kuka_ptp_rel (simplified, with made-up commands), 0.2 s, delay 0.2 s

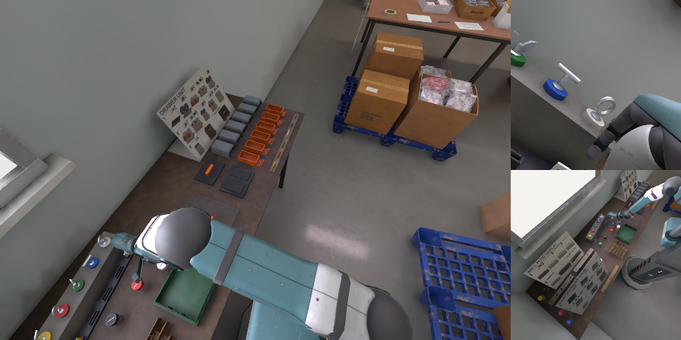R joints -81 70 85 -33 3, 151 694 80, 3 37 -93, 18 91 37, 7, tips 16 31 125, 16 62 125, 7 44 74. Torso joints 768. Base. Camera 11 189 910, 56 12 -82, 21 -98 0

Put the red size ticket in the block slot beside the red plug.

PTP_REL {A1 0.02, A2 -4.60, A3 8.56, A4 -0.74, A5 -0.73}
